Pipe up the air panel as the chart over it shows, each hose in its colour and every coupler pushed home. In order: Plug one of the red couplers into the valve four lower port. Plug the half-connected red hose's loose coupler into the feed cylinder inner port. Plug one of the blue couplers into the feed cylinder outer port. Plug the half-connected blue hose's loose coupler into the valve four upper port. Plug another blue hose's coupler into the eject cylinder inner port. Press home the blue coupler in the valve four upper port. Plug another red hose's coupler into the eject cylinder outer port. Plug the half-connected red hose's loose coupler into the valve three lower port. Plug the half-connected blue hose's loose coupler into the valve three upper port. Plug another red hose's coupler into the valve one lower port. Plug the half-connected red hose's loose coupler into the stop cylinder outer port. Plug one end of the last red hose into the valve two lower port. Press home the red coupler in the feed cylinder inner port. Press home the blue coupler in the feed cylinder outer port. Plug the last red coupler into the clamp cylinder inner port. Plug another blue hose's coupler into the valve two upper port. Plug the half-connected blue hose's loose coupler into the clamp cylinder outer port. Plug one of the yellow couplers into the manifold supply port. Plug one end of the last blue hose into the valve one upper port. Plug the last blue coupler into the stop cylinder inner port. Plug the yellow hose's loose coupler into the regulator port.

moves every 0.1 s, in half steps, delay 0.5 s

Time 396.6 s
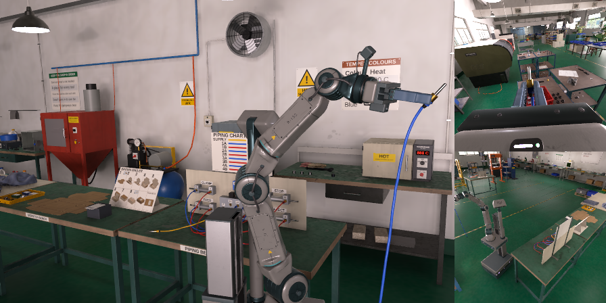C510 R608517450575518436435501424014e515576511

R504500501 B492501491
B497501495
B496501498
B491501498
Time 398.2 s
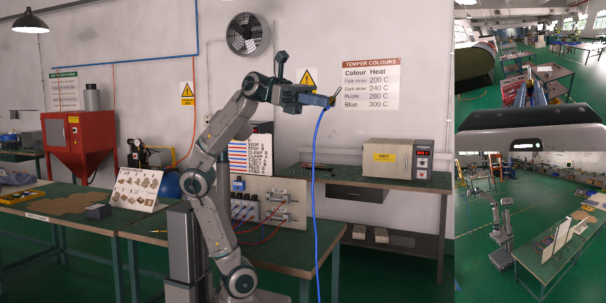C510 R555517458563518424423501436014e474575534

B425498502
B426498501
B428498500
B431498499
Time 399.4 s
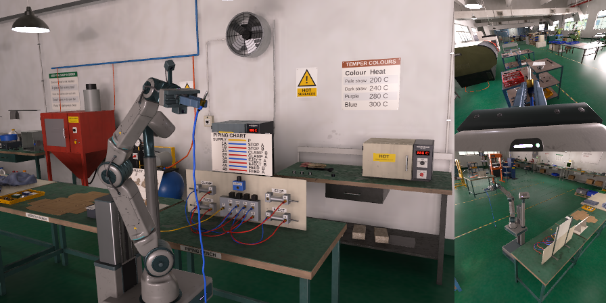C510 R481517501565518426424501435014e398575575

B488499498
hold
hold
hold
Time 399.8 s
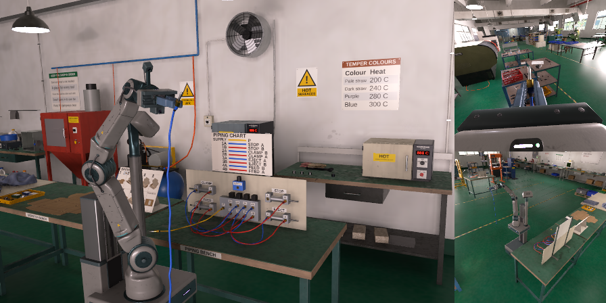C510 R465517510565518426424501434014e382575584

hold
hold
hold
hold
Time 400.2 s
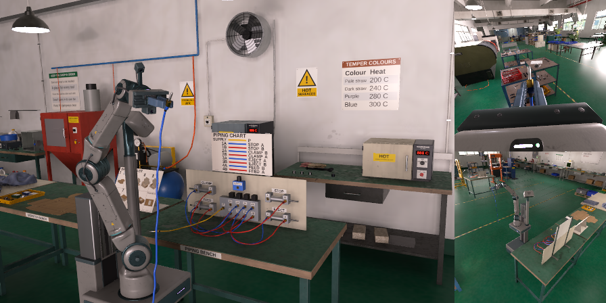C510 R459517512564518425424501435014e376575587

hold
hold
B500500500
hold
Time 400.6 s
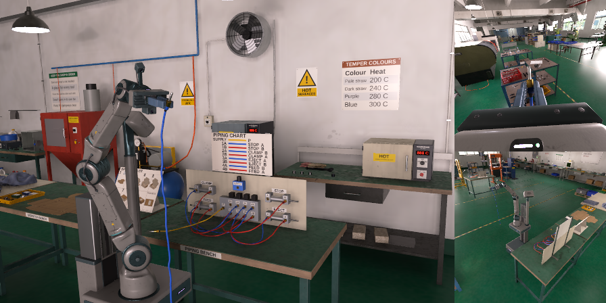C510 R459517512564518425424501435014e376575587

hold
hold
hold
hold
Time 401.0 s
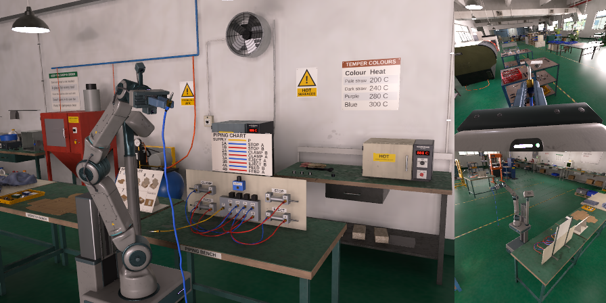C510 R460517512564518425424501435014e377575587

hold
hold
hold
hold
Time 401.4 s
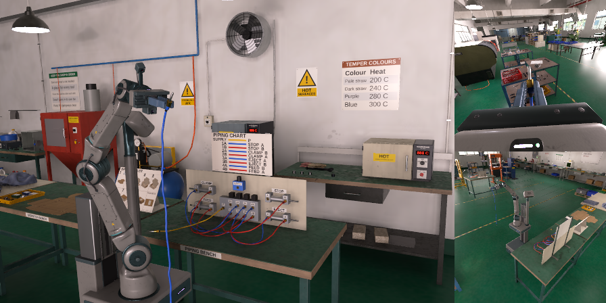C510 R460517512564518425424501435014e377575586

hold
hold
hold
hold
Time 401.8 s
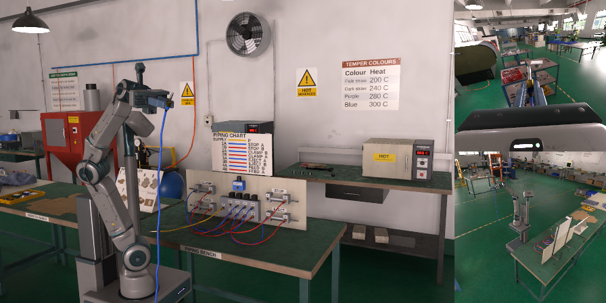C510 R460517512564518425424501435014e377575586

hold
hold
hold
hold
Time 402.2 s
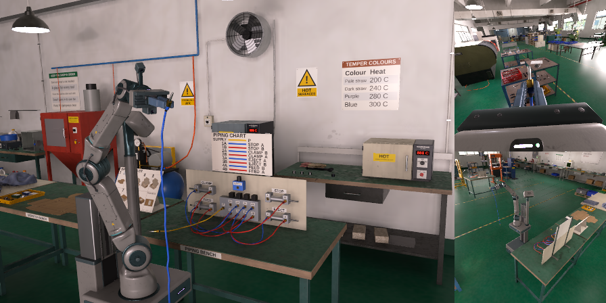C510 R459517512564518425424501435014e377575586

hold
hold
hold
hold
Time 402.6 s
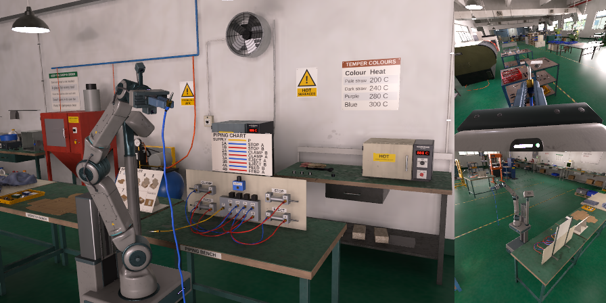C510 R459517512564518425424501435014e377575587

hold
hold
hold
hold
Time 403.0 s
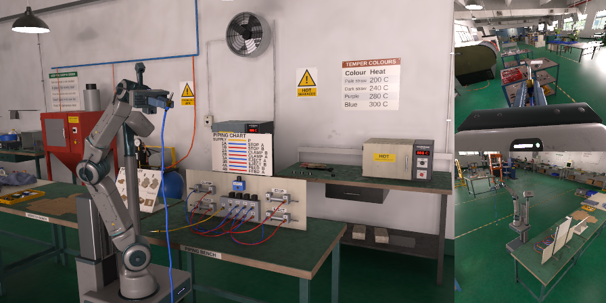C510 R459517512564518425424501435014e376575586

hold
hold
hold
hold
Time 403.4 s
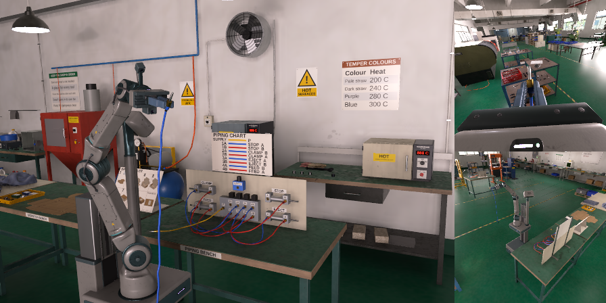C510 R459517512564518425424501435014e376575586

hold
hold
hold
hold
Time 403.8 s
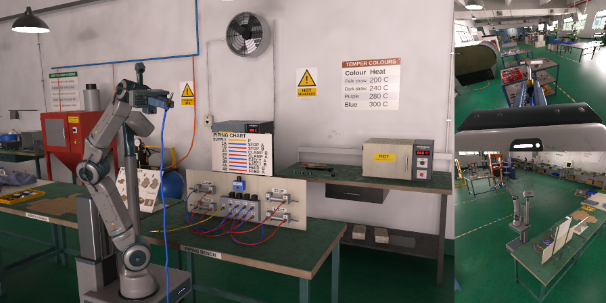C510 R459517512564518425424501435014e377575586

hold
hold
hold
hold
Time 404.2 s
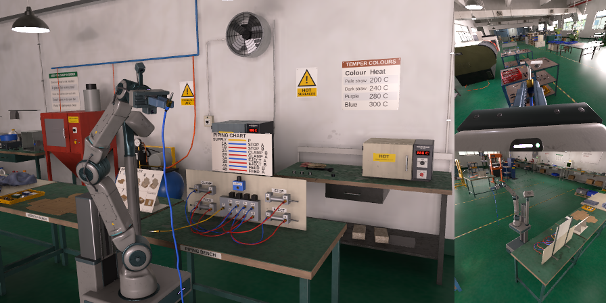C510 R460517512564518425424501435014e377575587

hold
hold
hold
hold
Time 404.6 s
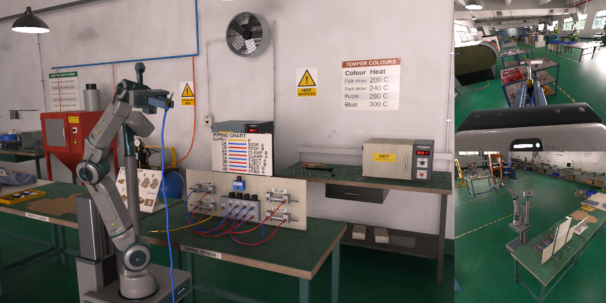C510 R459517512564518425424501435014e377575586

hold
hold
hold
hold
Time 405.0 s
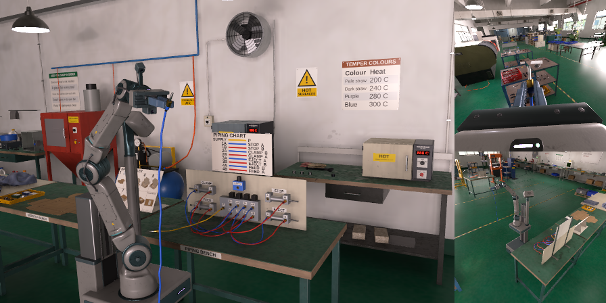C510 R459517512564518425424501435014e377575586

hold
hold
hold
hold
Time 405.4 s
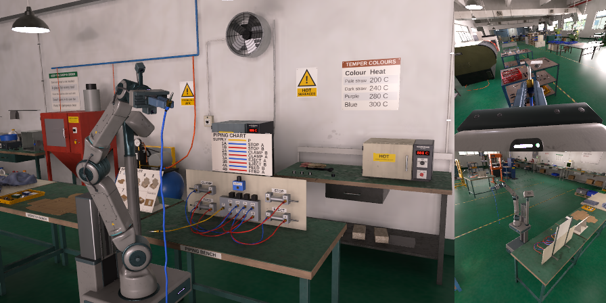C510 R459517512564518425424501435014e377575586

hold
hold
hold
hold
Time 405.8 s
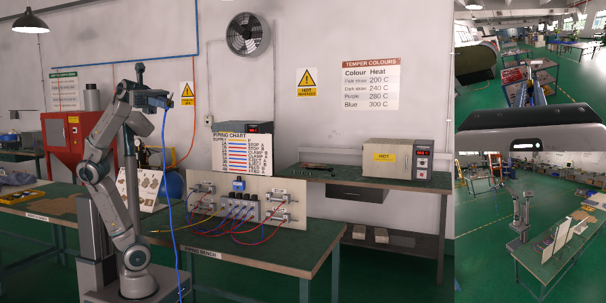C510 R459517512564518425424501435014e377575586

hold
hold
hold
hold
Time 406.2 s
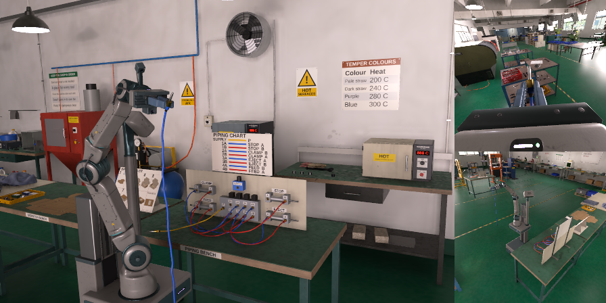C510 R459517512564518425424501435014e377575586

hold
hold
hold
hold
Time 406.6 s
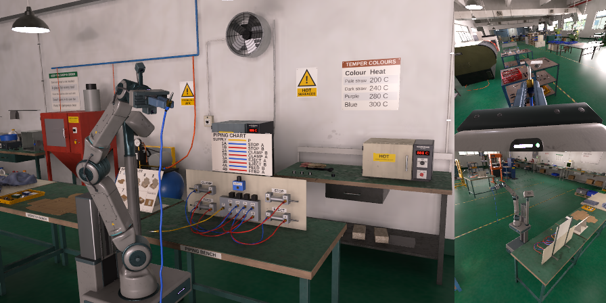C510 R459517512564518425424501435014e377575586

hold
hold
hold
hold
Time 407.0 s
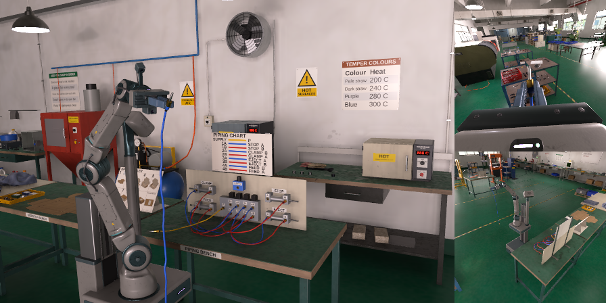C510 R459517512564518425424501435014e377575586

hold
hold
E496501
E478502
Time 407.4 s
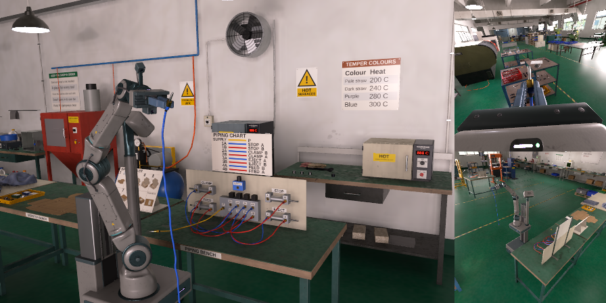C510 R459517512564518425424501435014e377575586

E450503
E416505
E385506
E361508
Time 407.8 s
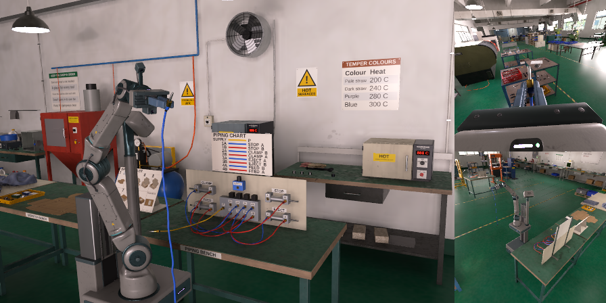C510 R459517512564518425424501435014e377575586

E348508
E346508
E356508
E376507
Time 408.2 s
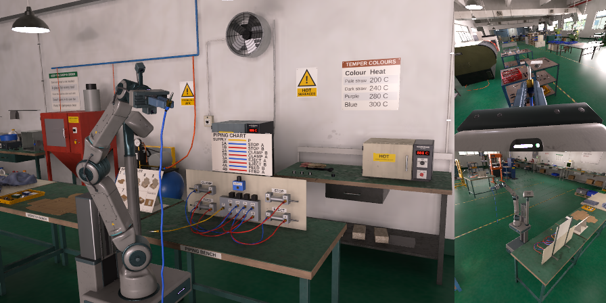C510 R459517512564518425424501435014e376575586

E406505
E442503
hold
hold
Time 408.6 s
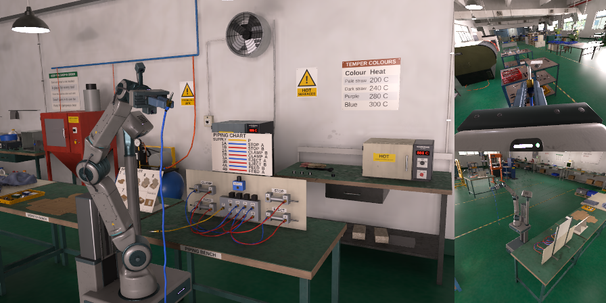C510 R459517512564518425424501435014e376575586

hold
hold
hold
hold
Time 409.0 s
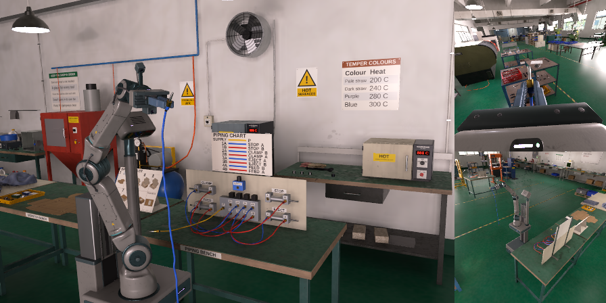C510 R459517512564518425424501435014e377575586

hold
hold
B501500502
B502500507
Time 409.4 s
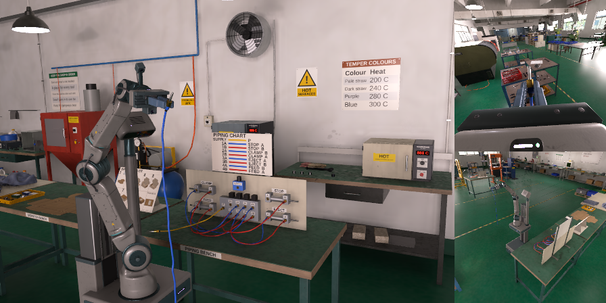C510 R459517512564518425424501435014e377575586

B504500514
B506500523
B509500530
R503500500 B511500537
